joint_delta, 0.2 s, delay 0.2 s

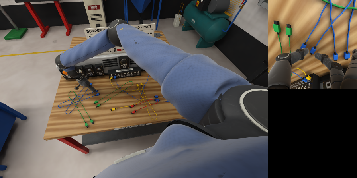R joints 83 7 -117 66 -75 -2 132, 845 -43 913, -1 -24 -97, 94 33 -9, 73, tips 0 -23 176, 15 126 155, -15 19 178. Torso joints 942. Base. Head -30 53. Camera 124 -41 1749, 52 -31 -80, -51 -86 0

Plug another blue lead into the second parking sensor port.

R497495499491501501497503t500500500i500500500m500503501 B500500500
